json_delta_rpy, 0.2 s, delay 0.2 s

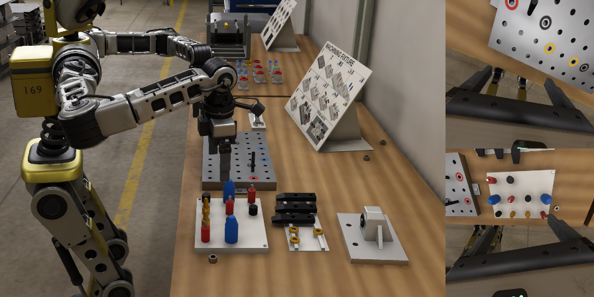R 352 -483 180, 3 8 -100, -2 -100 -8, 110. L 403 -21 102, 0 0 -100, 0 -100 0, 110. Base. Camera 100 -1516 690, 22 88 -41, 97 -24 2

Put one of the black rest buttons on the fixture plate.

{"right": {"position": {"x": 7.6, "y": -7.7, "z": -0.2}, "rotation": {"roll": -1.4, "pitch": 0.5, "yaw": 0.4}}}
